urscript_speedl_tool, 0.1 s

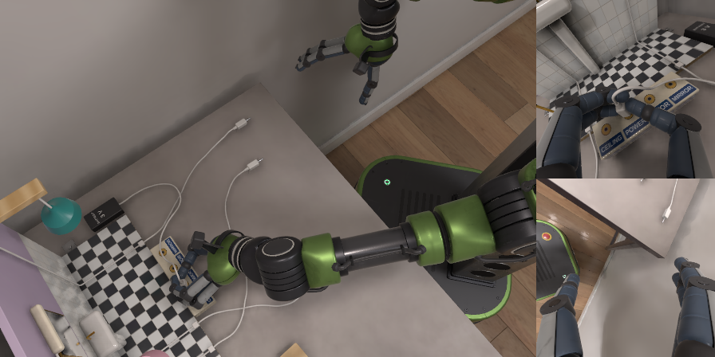R 118 818 547, -46 88 -8, -85 -41 32, 126, tips 0 -75 146, 12 74 147, -12 74 147. L -178 862 158, -83 49 -27, -7 39 92, 0, tips 0 8 128, 12 -4 128, -12 -13 131. Camera 1684, -2 92 38, 100 2 0

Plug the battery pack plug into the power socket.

speedl(in_tool([-0.002, -0.002, -0.003, 0.00, 0.00, 0.00]), a=5) # right
rq_move(0) # right
set_thumb([0.000, 0.000, 0.000]) # right
set_index([0.000, 0.000, 0.000]) # right
set_middle([0.000, 0.000, 0.000]) # right
speedl(in_tool([-0.002, 0.003, 0.003, 0.00, 0.00, 0.00]), a=5) # left
rq_move(255) # left
set_thumb([0.000, 0.000, 0.000]) # left
set_index([0.000, 0.000, 0.000]) # left
set_middle([0.000, 0.000, 0.000]) # left
